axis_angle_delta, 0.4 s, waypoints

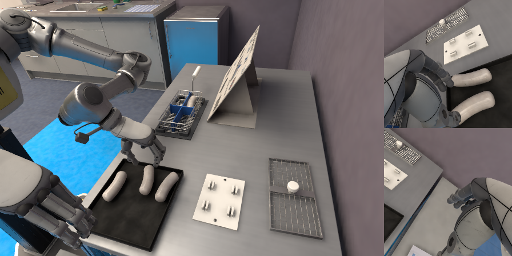R 585 -221 258, 0 0 -100, 100 0 0, 104, tips 9 -10 133, 25 112 135, 7 113 135, -11 113 131. L 577 51 92, 0 0 -100, -96 -29 0, 45, tips 14 -20 134, 25 -81 135, 7 -81 136, -11 -44 71. Base. Camera 873 -338 583, -27 73 -63, 95 29 -7

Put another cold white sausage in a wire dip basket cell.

right position: 0.0 0.0 0.0
left position: 0.0 -1.8 -3.8; rotation: -0.07 0.11 -0.99 2.1; gripper: 4.5; thumb: 0.0 0.0 0.0; index: 0.0 0.0 0.0; middle: 0.0 0.0 0.0; ring: 0.0 0.0 -0.1
base: 0.0 0.0 0.0
